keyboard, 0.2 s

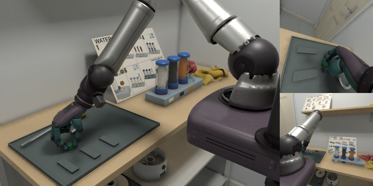R -216 456 665, 0 100 0, -94 -1 -34, 17, tips 15 29 124, 24 60 125, 6 61 125, -10 40 66, -21 39 60. Base. Camera 484, 0 39 92, 100 0 0

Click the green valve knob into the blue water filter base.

> d14 r15 w10 e1 x17 thumb 1 9 -3 index 0 -3 -1 middle 0 -4 -2 ring 1 0 -2 little 0 0 -1
